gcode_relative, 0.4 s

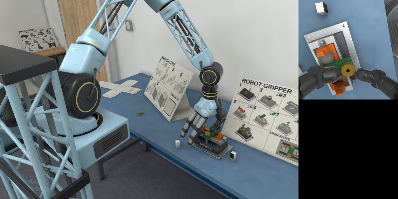R 541 -222 94, -2 1 -100, -88 47 3, 26, tips 0 -26 158, 30 103 172, 0 23 161, -30 106 171. Base. Camera -289 -628 717, 67 60 -44, 64 -77 -6

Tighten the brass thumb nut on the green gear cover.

G91 G1 X-0.9 Y-1.4 Z-0.5 A0.2 B0.4 C42.9 S26.0
M100 (thumb) 0.0 1.1 -0.1
M100 (index) 0.0 11.9 -9.6
M100 (middle) 0.0 -0.4 -1.0
M100 (ring) 0.0 10.6 -8.1
